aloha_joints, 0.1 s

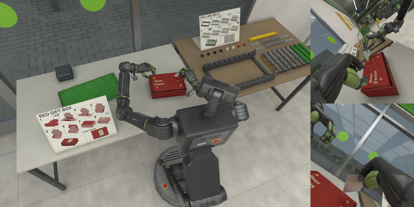R joints 27 33 -48 123 -33 -44 67, 528 -55 199, 82 28 -50, 47 16 87, 0, tips 15 43 123, 22 52 125, 4 52 125, -12 48 121, -27 49 110. L joints 56 38 -25 83 101 -87 -47, 524 176 229, 6 -36 -93, -18 91 -37, 27, tips 16 -29 123, 21 -70 125, 4 -73 125, -12 -72 122, -28 -73 109. Torso joints 375. Base. Camera -412 398 1319, 53 -15 -83, -24 -97 2
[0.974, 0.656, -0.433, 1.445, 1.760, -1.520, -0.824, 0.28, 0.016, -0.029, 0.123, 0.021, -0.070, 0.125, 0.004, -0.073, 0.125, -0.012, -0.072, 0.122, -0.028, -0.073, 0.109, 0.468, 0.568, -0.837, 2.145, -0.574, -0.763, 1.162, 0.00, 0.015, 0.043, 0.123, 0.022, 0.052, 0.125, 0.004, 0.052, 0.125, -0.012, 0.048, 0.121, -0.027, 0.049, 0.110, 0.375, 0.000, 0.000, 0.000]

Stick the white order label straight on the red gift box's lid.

[1.114, 0.528, -0.548, 1.197, 1.630, -1.529, -0.902, 0.30, 0.016, -0.027, 0.124, 0.021, -0.069, 0.125, 0.004, -0.070, 0.125, -0.012, -0.069, 0.122, -0.028, -0.071, 0.109, 0.441, 0.415, -0.876, 2.074, -0.727, -0.760, 1.162, 0.00, 0.018, 0.052, 0.120, 0.020, 0.041, 0.120, 0.004, 0.048, 0.123, -0.012, 0.048, 0.121, -0.027, 0.050, 0.110, 0.375, 0.000, 0.000, 0.000]
